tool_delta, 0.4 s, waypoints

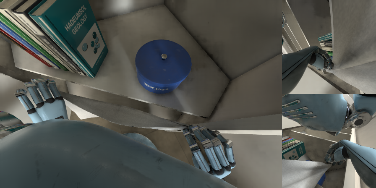R 141 296 -6, -31 19 93, -22 -97 13, 0, tips 16 89 123, 25 94 126, 7 101 128, -11 92 122, -28 96 107. L -340 296 132, -80 8 60, -34 76 -56, 0, tips 16 -87 123, 25 -100 127, 6 -101 127, -11 -99 123, -27 -101 106. Camera 954, 0 93 36, 100 0 0

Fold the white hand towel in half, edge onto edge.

R499506499498500500500t502514492i498490496m500491497r500500500l500500500 L496495500501499499500t502489494i498511496m500505497r500500500l500499500
